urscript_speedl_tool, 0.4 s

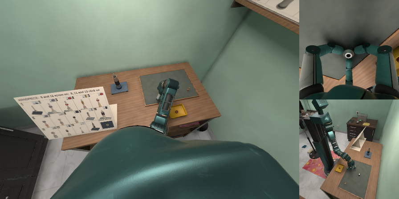R 103 666 424, 0 100 0, 28 0 -96, 32, tips 0 -25 136, 20 12 137, -21 12 137. Base. Camera 1493, 0 86 52, 100 0 0

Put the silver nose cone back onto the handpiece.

speedl(in_tool([0.000, 0.000, 0.000, 0.00, 0.00, 0.00]), a=5)
rq_move(240)
set_thumb([0.000, 0.007, 0.002])
set_index([-0.008, -0.003, 0.001])
set_middle([0.018, -0.009, 0.000])
set_base([0.000, 0.000, 0.000])
